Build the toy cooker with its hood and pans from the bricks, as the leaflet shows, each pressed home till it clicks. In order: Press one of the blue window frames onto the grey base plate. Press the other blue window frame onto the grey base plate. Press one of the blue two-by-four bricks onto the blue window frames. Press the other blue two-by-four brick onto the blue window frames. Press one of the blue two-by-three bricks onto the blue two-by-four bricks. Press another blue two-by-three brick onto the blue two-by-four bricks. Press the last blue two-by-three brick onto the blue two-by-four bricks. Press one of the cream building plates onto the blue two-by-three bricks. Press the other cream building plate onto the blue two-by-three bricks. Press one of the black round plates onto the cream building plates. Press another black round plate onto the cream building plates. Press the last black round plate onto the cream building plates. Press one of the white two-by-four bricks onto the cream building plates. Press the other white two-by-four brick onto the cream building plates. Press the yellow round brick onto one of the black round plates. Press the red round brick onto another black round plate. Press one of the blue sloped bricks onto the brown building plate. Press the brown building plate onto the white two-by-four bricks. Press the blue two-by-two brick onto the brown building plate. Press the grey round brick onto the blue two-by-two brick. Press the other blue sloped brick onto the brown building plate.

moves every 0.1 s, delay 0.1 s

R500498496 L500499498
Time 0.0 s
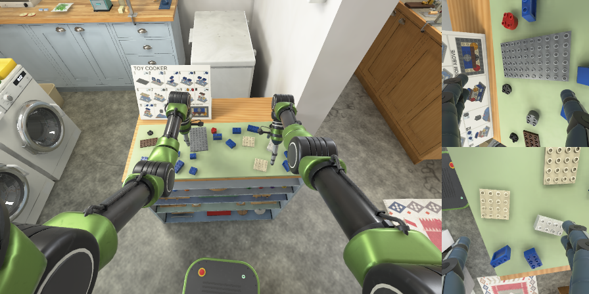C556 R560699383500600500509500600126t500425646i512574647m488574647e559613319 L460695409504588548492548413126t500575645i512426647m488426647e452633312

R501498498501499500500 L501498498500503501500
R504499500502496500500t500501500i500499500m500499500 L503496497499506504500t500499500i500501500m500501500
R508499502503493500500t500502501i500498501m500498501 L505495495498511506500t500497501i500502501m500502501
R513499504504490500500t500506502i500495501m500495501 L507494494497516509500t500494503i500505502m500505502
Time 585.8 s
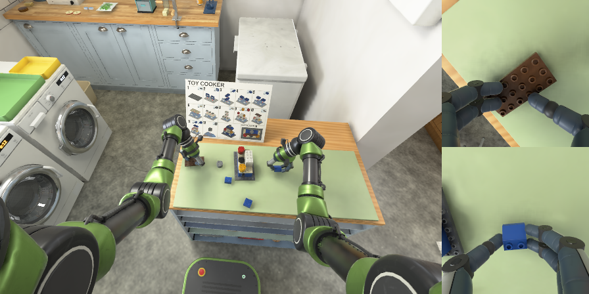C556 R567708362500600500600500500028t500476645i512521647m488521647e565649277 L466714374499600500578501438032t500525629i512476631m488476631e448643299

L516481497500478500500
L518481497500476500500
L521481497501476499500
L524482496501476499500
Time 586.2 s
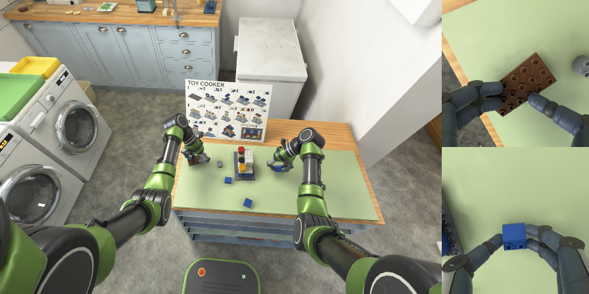C556 R567708362500600500600500500028t500476645i512521647m488521647e565649277 L472707373499600500592501461032t500525629i512476631m488476631e449646293

L526481496501476499500
L527480496500476500500
L528478497500476500500
L530477497500476499500
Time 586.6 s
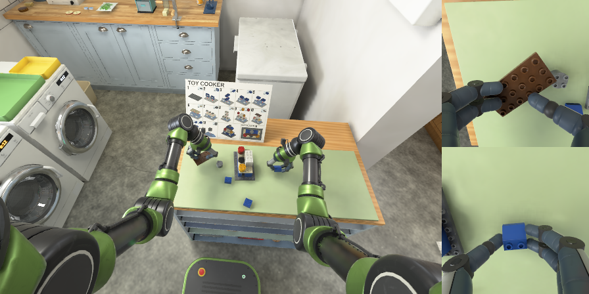C556 R567708362500600500600500500028t500476645i512521647m488521647e565649277 L481701373499600500599501488032t500525629i512476631m488476631e452649288

L532476497501476499500
L533477496501476499500
L536478496501476499500
L539480497500476499500
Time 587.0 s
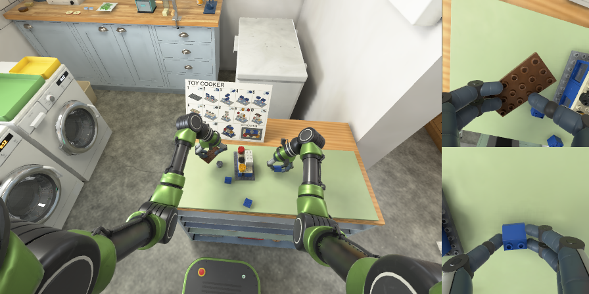C556 R567708362500600500600500500028t500476645i512521647m488521647e565649277 L490694372499600500599501513032t500525629i512476631m488476631e454650286

L542483496500476499500
L544488495500476500500t500496498
L547494494501476500500
L550498494501477499500
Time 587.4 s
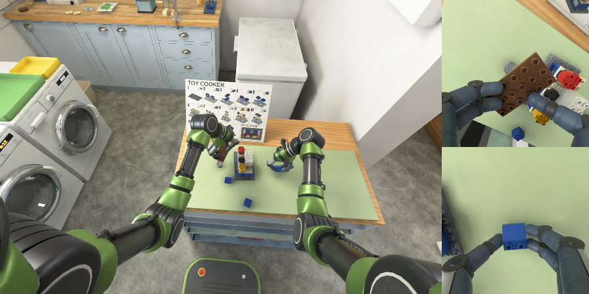C556 R567708362500600500600500500028t500476645i512521647m488521647e565649277 L504689371500600500592500540032t500525629i512476631m488476631e458650284

L554502494501478499500
L555505494501479499500
L548506494501483499500
L537506495501487499500
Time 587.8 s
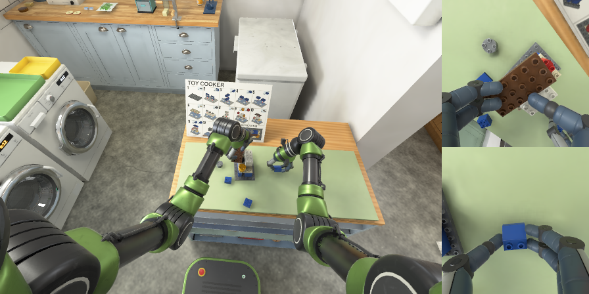C556 R567708362500600500600500500028t500476645i512521647m488521647e565649278 L524689369500600500576500565032t500524629i512476631m488476631e467648284

L521504496
hold
hold
hold
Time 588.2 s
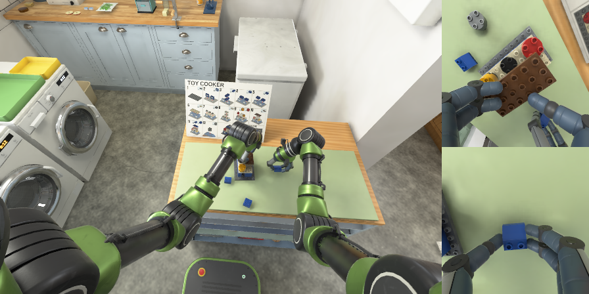C556 R567708362500600500600500500028t500476645i512521647m488521647e564649277 L531691369500600501570499571032t500524629i512476631m488476631e469647284

L499499499
hold
hold
L499499500
L498500502499500500500
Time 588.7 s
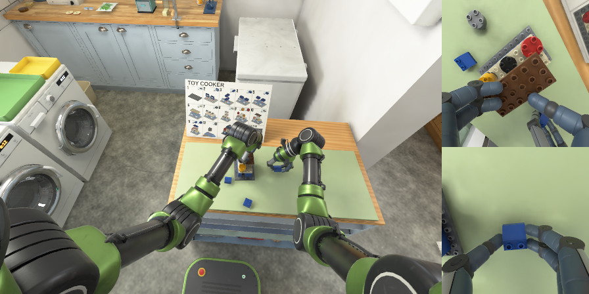C556 R567708362500600500600500500028t500476645i512521647m488521647e564649277 L531691369500600501570499571032t500524629i512476631m488476631e470647284

L498501502
L498503501
L499503500
hold
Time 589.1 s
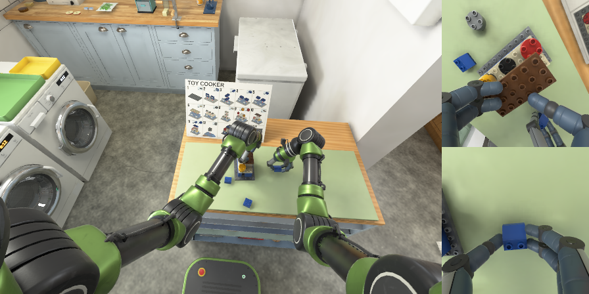C556 R567708362500600500600500500028t500476645i512521647m488521647e565649277 L531692369500600500570500571032t500524629i512476631m488476631e470647285

hold
hold
L499500499
L499501499501500501500
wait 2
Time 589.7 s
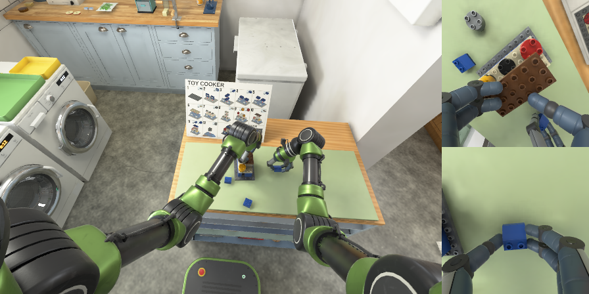C556 R567708362500600500600500500028t500476645i512521647m488521647e565649277 L531692370500600501570500571032t500524629i512476631m488476631e470647285

hold
hold
hold
L498499499
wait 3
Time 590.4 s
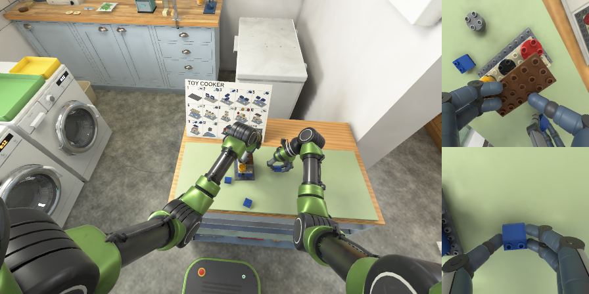C556 R567708362500600500600500500028t500476645i512521647m488521647e564649277 L531692370499600501570500571032t500524629i512476631m488476631e470647285

L498499498499500499500
L498500498
hold
hold
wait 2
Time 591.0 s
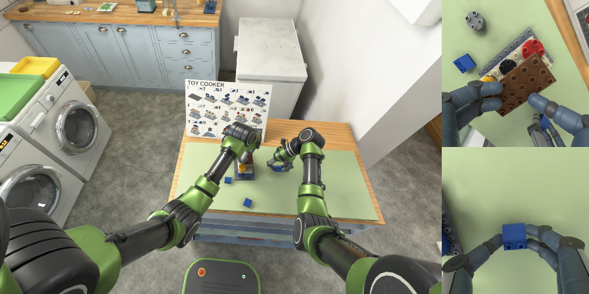C556 R567708362500600500600500500028t500476645i512521647m488521647e565649277 L530693369500600500570500571032t500524629i512476631m488476631e470647285

L500499498501500500500
L500500498
hold
L499501499
L499501500
hold
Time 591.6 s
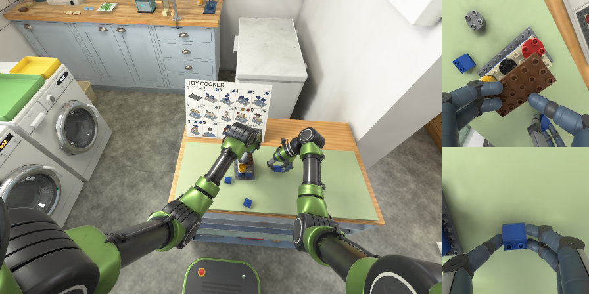C556 R567708362500600500600500500028t500476645i512521647m488521647e565649278 L531693369500600501570499571032t500524628i512476631m488475631e470647285

hold
L499500500
L499499501
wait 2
L499500499
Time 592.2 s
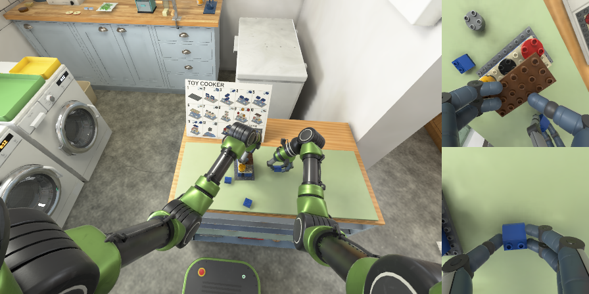C556 R567708362500600500600500500028t500476645i512521647m488521647e564649277 L531693370500600501570499571032t500524628i512476631m488475631e470647285

Rt500507498
L498501499
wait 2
L499502499499500501500
L499503499498500501500
L499505499498500502500
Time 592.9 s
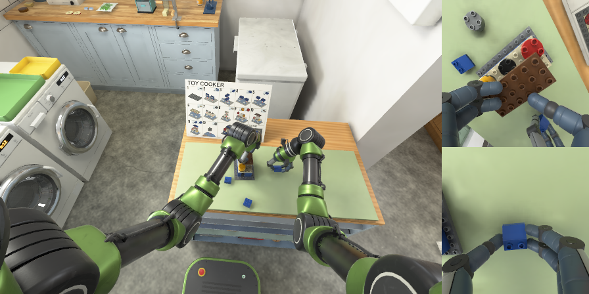C556 R567708362500600500600500500028t500477645i512521647m488521647e564649278 L530693370500600501570499571032t500524628i512476631m488475631e470647285

L499506499498500502500
L499506499498500502500
hold
hold
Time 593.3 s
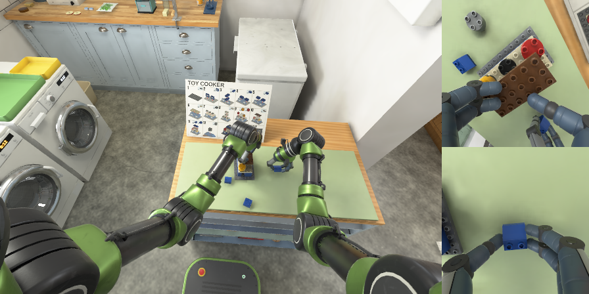C556 R567708362500600500600500500028t500477645i512521647m488521647e565649278 L531693370498600499570502571032t500524627i512475631m488475631e471646287

hold
L498509499t500498501i500504499m500504499
L498512499499500501500
L498514499
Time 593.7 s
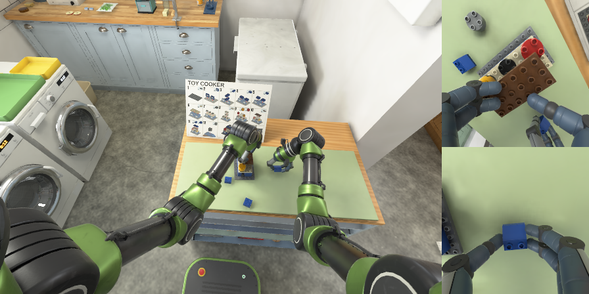C556 R567708362500600500600500500028t500477645i512521647m488521647e565649278 L531693371498600499570502571032t500523627i512474631m488474630e471646287

L499514498
L498513498
L498513498
L498513498498500502500
hold
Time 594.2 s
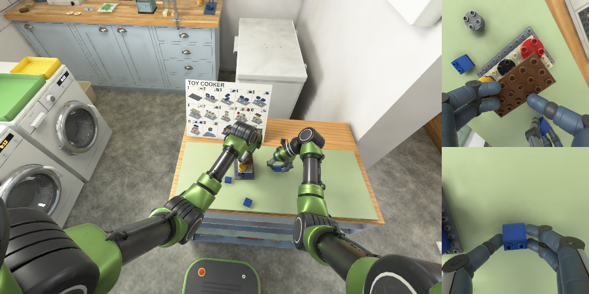C555 R567708363500600500600500500028t500477645i512521647m488521647e565649279 L531694371498600499570502571032t500523627i512474630m488474630e472646288

hold
hold
L498508498500500500500
L497504498501500499500t500499501i500504499m500504499
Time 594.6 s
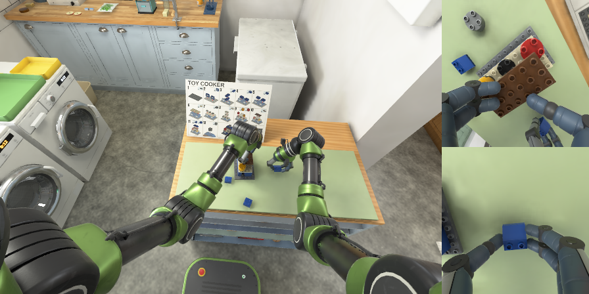C555 R567708363500600500600500500028t500477645i512521647m488521647e565649279 L531694371498600499570503571032t500523626i512473630m488473630e472645288

L497501497501500498500t500499500i500501500m500501500
L498499497501500498500t500501500i500499500m500499500
L498497498t500502499i500497500m500497500
L498495498
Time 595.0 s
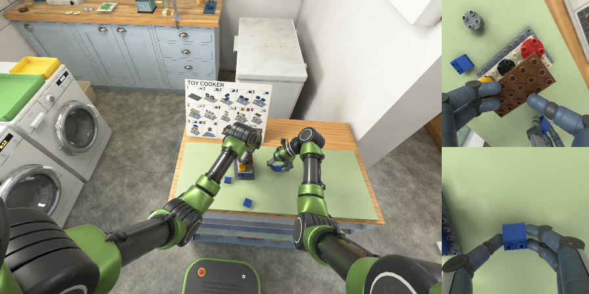C556 R567708362500600500600500500028t500477645i512521647m488521647e564649277 L531694370500600500570500571034t500524627i512473630m488473630e470647285

L498492498t500503500m500499500
L499490498t500504502
L499486498
L499483499t500503502
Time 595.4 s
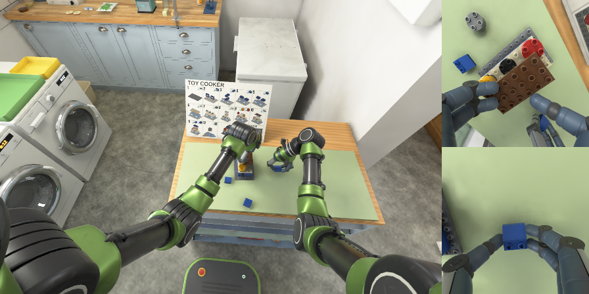C556 R567708362500600500600500500028t500477645i512521647m488521647e565649278 L531692370500600500570500571039t500527627i512471630m488471630e470647285

L499487499
Lt500502501
L499497499t500501501
Lm500500501
